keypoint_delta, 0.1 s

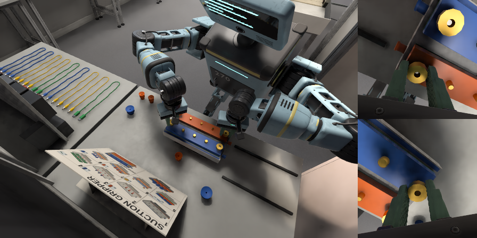R -11 605 411, -1 100 1, -93 -1 -36, 25. L 225 616 363, 1 100 2, -97 0 23, 27. Base. Camera 729, 3 82 58, 100 -3 0

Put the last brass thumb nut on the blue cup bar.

R500507500491501496508501502 L500501500510501497490501502 B500500500
